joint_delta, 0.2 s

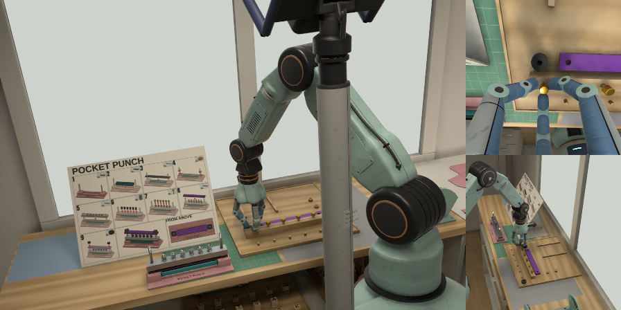R joints -13 36 105 -2 36 145, 481 111 51, 0 -1 -100, -64 -77 1, 19, tips 0 -17 146, 16 8 146, -16 9 146. Torso joints 322. Base. Camera -601 646 787, 84 -38 -38, -44 -90 -7

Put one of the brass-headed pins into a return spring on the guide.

R500500500500500500492t500504500i496498500m504498500 B500500500
